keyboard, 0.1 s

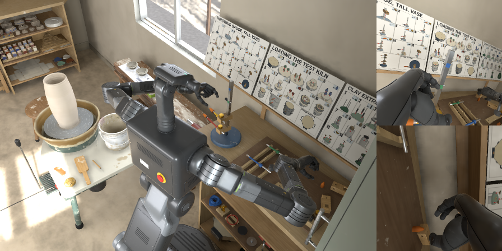R 596 1217 1010, 71 67 -22, 47 -22 86, 36, tips 15 21 124, 23 72 126, 6 72 125, -10 40 66, -21 39 59. L 120 1033 1339, 65 47 -60, -76 31 -57, 39, tips 15 -9 125, 15 -82 125, 6 -44 74, -10 -40 66, -21 -39 59. Base. Camera 1315, 0 67 74, 100 0 0

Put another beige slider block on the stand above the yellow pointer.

R> d4 s2 x1 L> d2 f1 s7 i1 q1 x14 thumb 0 -2 0 index 0 4 0
